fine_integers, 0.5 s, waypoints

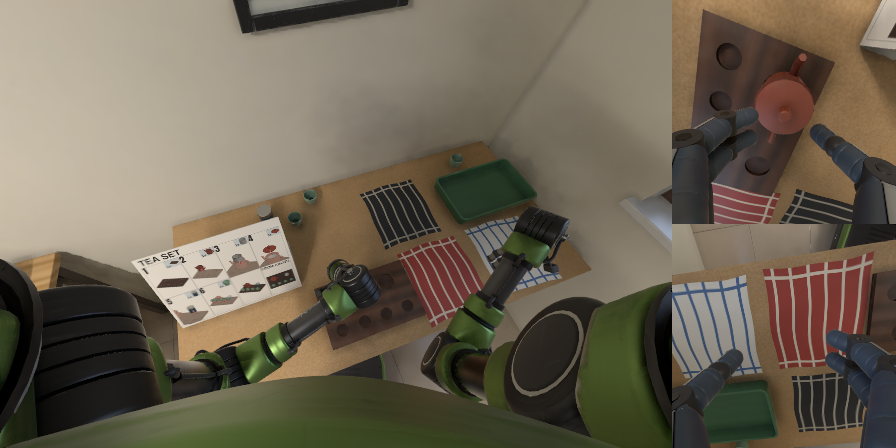R 392 -492 1002, 0 0 -100, -31 95 0, 77, tips 0 -48 145, 12 47 147, -12 47 147. L 320 -9 906, 0 0 -100, 82 58 0, 48, tips 0 33 145, 12 -32 146, -12 -32 146. Base. Camera 98 0 1715, 48 1 -87, 2 -100 0
39189,-49173,100247,-4881,31022,22,7714,0,-4758,14520,1151,4670,14664,-1151,4662,14666,31975,-948,90574,-14464,-27851,15,4825,0,3342,14536,1151,-3168,14619,-1151,-3217,14616,0,0,0

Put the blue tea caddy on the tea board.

39207,-49173,100246,-4882,31025,7,7750,0,-4785,14519,1152,4662,14662,-1151,4698,14666,32853,-848,92548,-14274,-27970,-36,5298,0,3505,14536,1152,-3470,14622,-1151,-3476,14616,1,-1,-1
